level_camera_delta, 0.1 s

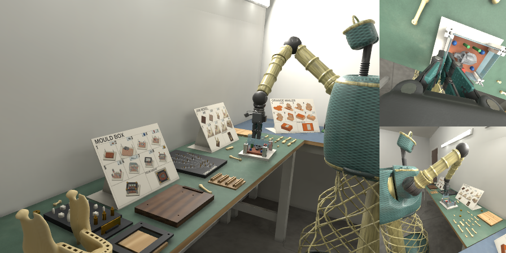R 429 487 1942, 0 100 0, 43 0 90, 3. Base. Camera 1487, 1 22 97, 100 -4 0

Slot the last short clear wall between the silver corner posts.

R500501500500500500497 B500500500
